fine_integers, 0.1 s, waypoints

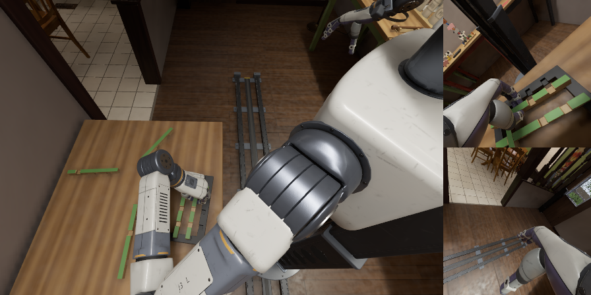R 338 -465 279, 0 0 -100, 100 0 0, 96, tips 15 -12 123, 21 106 124, 4 106 125, -13 107 122, -28 104 102. L 269 280 40, 5 5 -100, 73 68 7, 8, tips 15 -36 123, 23 -59 124, 7 -60 125, -10 -43 56, -22 -42 51. Base. Camera 64 362 733, 38 -35 -86, -64 -76 3
33762,-46487,27881,-22214,-22215,-5,9600,1496,-1196,12309,2111,10565,12424,395,10618,12530,-1254,10668,12163,-2813,10436,10222,26902,27980,3981,12403,28608,1065,833,1508,-3616,12325,2315,-5941,12431,691,-5956,12451,-1024,-4295,5557,-2186,-4192,5053,0,0,0

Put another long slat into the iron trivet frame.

33750,-46488,27887,-22216,-22210,-12,9600,1493,-1193,12310,2112,10562,12425,393,10616,12531,-1256,10666,12164,-2814,10435,10224,26749,28108,3781,12348,28650,1013,0,1648,-5848,11414,2135,-4751,11962,570,-4683,11859,-1059,-4243,5609,-2145,-4191,5055,-38,36,2
